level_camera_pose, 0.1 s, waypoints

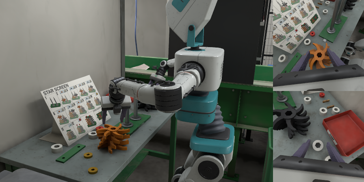R 93 581 1933, -49 82 -30, -52 0 85, 73. L -111 489 1202, -16 82 55, 96 0 27, 76. Base. Camera 630, 0 27 96, 100 -1 0
R523645733451582470448500585073 L472622550484582555596500527076 B500500500

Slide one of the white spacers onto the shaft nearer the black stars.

R523650733451582471449500586073 B501500500
